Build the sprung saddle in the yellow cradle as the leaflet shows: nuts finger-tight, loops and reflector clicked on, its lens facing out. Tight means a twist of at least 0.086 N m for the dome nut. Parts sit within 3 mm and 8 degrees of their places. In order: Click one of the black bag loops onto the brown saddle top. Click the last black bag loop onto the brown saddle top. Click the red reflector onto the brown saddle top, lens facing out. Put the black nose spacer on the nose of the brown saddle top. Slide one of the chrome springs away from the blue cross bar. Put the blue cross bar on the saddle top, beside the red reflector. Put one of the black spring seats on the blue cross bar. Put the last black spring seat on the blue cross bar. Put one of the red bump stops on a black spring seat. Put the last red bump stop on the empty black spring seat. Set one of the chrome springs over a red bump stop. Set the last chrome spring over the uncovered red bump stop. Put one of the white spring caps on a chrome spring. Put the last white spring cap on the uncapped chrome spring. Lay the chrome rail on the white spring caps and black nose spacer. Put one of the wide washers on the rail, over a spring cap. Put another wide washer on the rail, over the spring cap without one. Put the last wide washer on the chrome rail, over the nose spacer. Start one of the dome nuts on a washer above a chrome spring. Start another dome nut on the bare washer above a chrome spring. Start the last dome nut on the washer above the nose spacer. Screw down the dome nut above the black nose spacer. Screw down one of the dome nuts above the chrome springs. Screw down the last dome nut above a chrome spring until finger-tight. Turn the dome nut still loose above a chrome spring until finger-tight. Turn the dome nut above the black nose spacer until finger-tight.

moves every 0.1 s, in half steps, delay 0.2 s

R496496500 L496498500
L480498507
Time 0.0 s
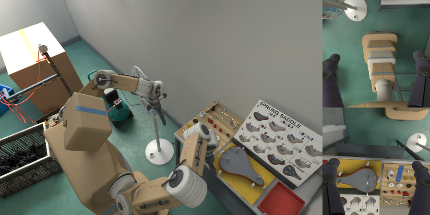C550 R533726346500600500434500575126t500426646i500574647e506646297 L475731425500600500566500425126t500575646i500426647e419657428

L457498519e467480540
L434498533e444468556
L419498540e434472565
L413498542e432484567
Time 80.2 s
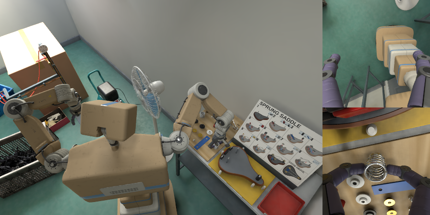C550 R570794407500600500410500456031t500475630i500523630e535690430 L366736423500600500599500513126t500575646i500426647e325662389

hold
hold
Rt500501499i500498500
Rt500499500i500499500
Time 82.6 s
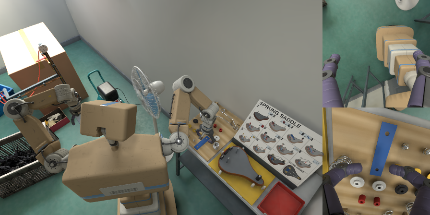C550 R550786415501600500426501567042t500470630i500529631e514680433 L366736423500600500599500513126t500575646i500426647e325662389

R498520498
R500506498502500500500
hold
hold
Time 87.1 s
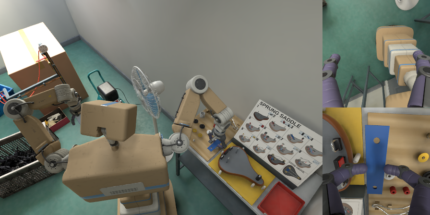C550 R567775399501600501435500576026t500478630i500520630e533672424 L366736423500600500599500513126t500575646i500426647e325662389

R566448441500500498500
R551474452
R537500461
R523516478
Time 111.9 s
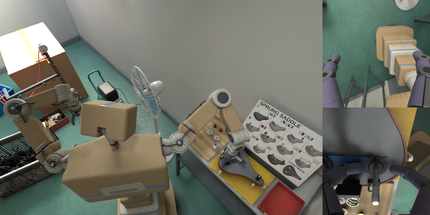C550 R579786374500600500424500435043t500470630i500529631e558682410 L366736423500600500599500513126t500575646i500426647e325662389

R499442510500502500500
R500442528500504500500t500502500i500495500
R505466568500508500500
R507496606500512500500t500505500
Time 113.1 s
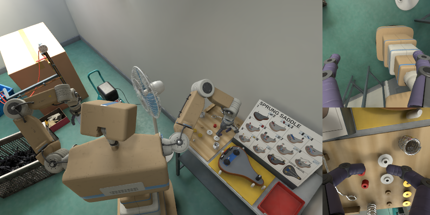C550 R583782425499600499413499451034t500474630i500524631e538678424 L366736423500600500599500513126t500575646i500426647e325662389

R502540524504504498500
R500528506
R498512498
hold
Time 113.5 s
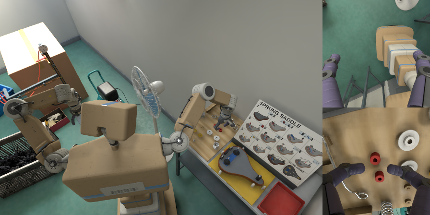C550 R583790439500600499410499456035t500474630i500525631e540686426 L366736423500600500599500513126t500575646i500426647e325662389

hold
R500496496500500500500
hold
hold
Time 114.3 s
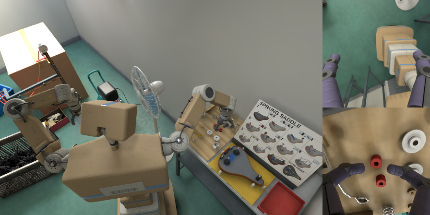C550 R584794439500600500410500457035t500474630i500525631e541688426 L366736423500600500599500513126t500575646i500426647e325662389

R498512498
hold
hold
hold
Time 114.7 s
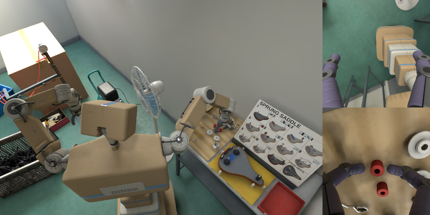C550 R584799439500600500410500456035t500474630i500525631e542693426 L366736423500600500599500513126t500575646i500426647e325662389

Rt500505500i500495500
hold
Rt500505500i500495500
Ri500495500
Rt500502500i500495500
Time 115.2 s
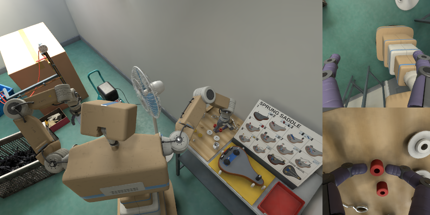C550 R584799439500600500410500456026t500478630i500521631e542693426 L366736423500600500599500513126t500575646i500426647e325662389

Rt500502500i500495500
Rt500503500i500495500
Rt500504500i500495500
Rt500500499i500498498
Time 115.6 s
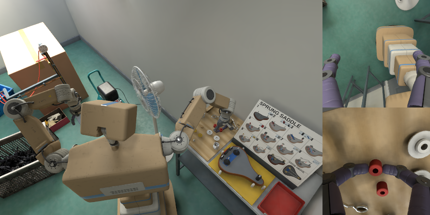C550 R584799439500600500410500456019t500481630i500516631e542693426 L366736423500600500599500513126t500575646i500426647e325662389

Rt500501498i500495496
Rt500503497i500493495
R498492496t500504498i500494497
R498486496t500505499i500494498
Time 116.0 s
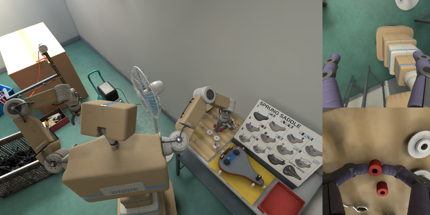C550 R584799439500600500410500456017t500481629i500514630e542693426 L366736423500600500599500513126t500575646i500426647e325662389

R498484498
R498486498i500493498
Rt500504498
hold
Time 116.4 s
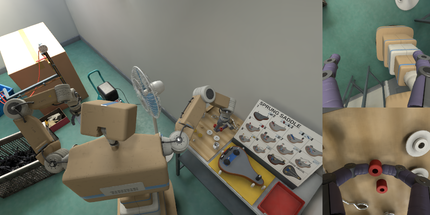C550 R584797439500600500410500456016t500482630i500515630e542691426 L366736423500600500599500513126t500575646i500426647e325662389

hold
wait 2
R498494496
hold
hold
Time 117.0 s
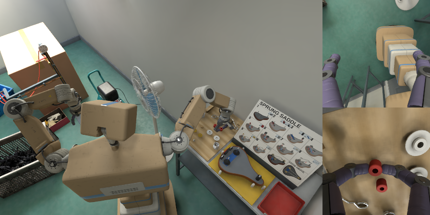C550 R584797439500600500410500456016t500482630i500514631e542691426 L366736423500600500599500513126t500575646i500426647e325662389

hold
R500476494
R501452486500498500500e495462492
R507438461500494500500
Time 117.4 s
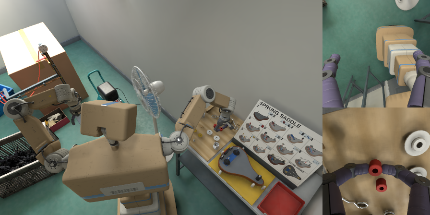C550 R584796439500600500410500456016t500482630i500514631e542691426 L366736423500600500599500513126t500575646i500426647e325662389

R516432435500490500500
R522430410500486500500
R527430394500484500500
R526430388498484500500
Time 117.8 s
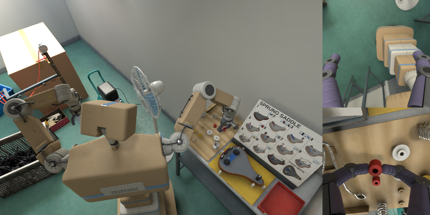C550 R586783429500600500412500452016t500482630i500514631e541681424 L366736423500600500599500513126t500575646i500426647e325662389

R526430388498484502500
R526432390498484502500
R525442396500484500500
R520468416498486500500
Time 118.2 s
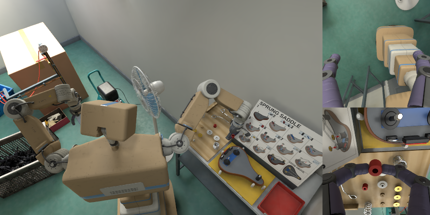C550 R592769406500600500419500442016t500482630i500514631e544673418 L366736423500600500599500513126t500575646i500426647e325662389

R514496435498490500500
R507514463
R501520486
R500512496
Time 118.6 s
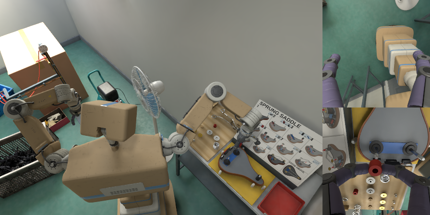C550 R596764390500600500424500435016t500482630i500514631e550671411 L366736423500600500599500513126t500575646i500426647e325663389

hold
R498498498
hold
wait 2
R498498500
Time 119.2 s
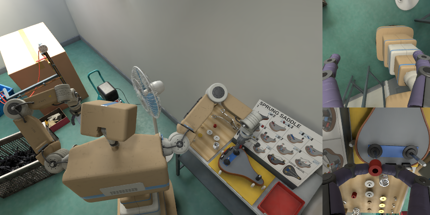C550 R596767389500600500424500435016t500482630i500514631e552673411 L366736423500600500599500513126t500575646i500426647e325663389

R498502500
R498504500
R500506498
R500508498
R498524496
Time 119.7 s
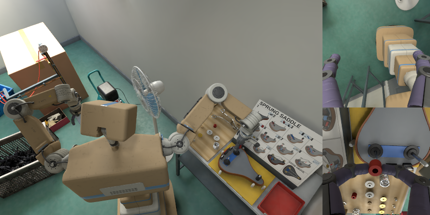C550 R596768390500600500424500435016t500482630i500514631e552673411 L366736423500600500599500513126t500575646i500426647e325663389

R496540498
R498550498
R498552498
R498540496
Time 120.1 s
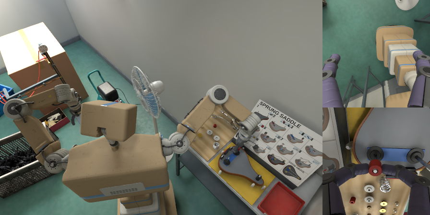C550 R596775390500600500424500435016t500482630i500514631e554676411 L366736423500600500599500513126t500575646i500426647e325663389

R498522498
R498508498
hold
hold
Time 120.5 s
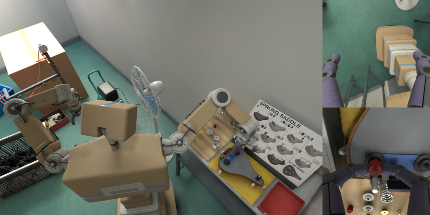C550 R596783390500600500424500435016t500482630i500514631e556682411 L366736423500600500599500513126t500575646i500426647e325663389

R500498498t500503499i500494497
R502498500t500501499i500498499
Rt500499500i500501500
R500494500t500497500i500503500
R498476502t500494501i500505500e494480496
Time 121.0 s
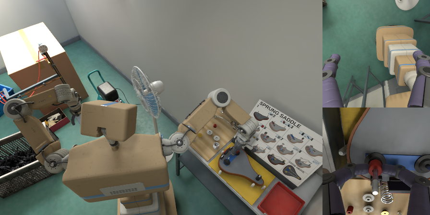C550 R596783390500600500424500435016t500482630i500515631e557682411 L366736423500600500599500513126t500575646i500426647e325663389

R497460508500502500500t500498500i500503500e486472501
R486460531500508500500t500494500i500508499
R474470562500516500500t500497500
R462488593500524500500i500505500
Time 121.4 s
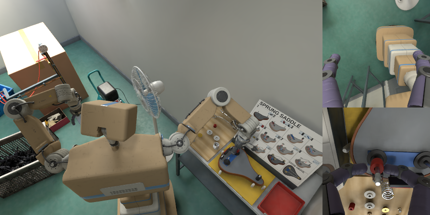C550 R596779391500600500424500435025t500477630i500519631e555679411 L366736423500600500599500513126t500575646i500426647e325662389

R456502613500530500500
R452510622500532502500
R452510622502534502500
R452510622502534500500
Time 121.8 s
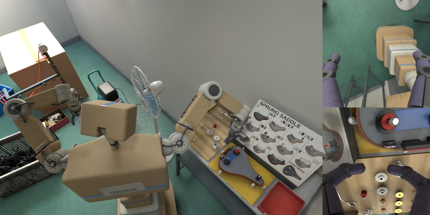C550 R590777410500600500414500449034t500474630i500525631e545675418 L366737423500600500599500513126t500575646i500426647e325662389

R454508615502530500500
R461514599502526500500
R468522580502522500500
R481536547500514500500
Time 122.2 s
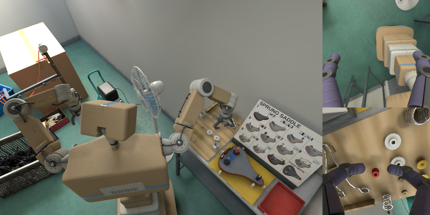C550 R581779433500600499405500468035t500474630i500525631e536676424 L366736423500600500599500513126t500575646i500426647e325662389

R490548523
R496542504502502500500
R498528498
hold
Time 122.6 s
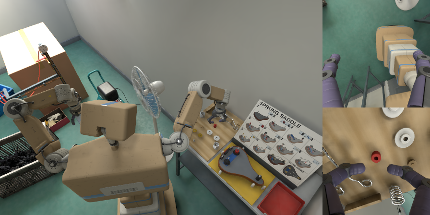C550 R576786448499600499402499481035t500474630i500525631e536683427 L366736423500600500599500513126t500575646i500426647e325662389

R500500498
R500496498
hold
R498498496
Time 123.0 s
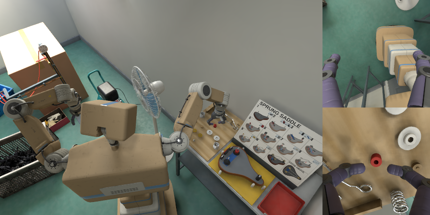C550 R575792448499600500402499481035t500474630i500525631e536685428 L366736423500600500599500513126t500575646i500426647e325662389

R498512498
R498526498
R500530498
R500524496e497530508
R498512496e494518506
